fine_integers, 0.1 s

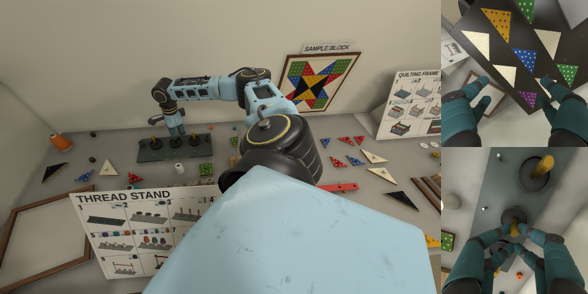R 483 -440 67, 0 -1 -100, 84 -55 0, 7, tips 18 -11 130, 19 12 130, -19 4 131, -19 -5 130. L 434 316 313, 0 0 -100, 13 99 0, 80, tips 18 48 131, 19 -48 131, -19 -49 131, -19 48 131. Base. Head -64 52. Camera 87 -67 633, 27 -55 -79, -90 -44 0
48291,-43968,6740,27609,14872,-4,670,1819,-1113,12954,1857,1177,13025,-1857,431,13074,-1857,-502,13041,43420,31559,31288,1990,31339,-30,8043,1815,4818,13077,1857,-4845,13094,-1857,-4852,13099,-1857,4839,13118,0,0,0,-11108,9102

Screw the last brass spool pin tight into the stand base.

47946,-43761,6772,29120,11653,-28,0,1811,1090,11751,1857,-2418,10432,-1857,-3197,10193,-1857,3070,10268,43406,31557,31296,1991,31340,-16,8096,1816,4840,13075,1857,-4843,13088,-1857,-4849,13092,-1857,4836,13109,-11,1,4,-11105,9103
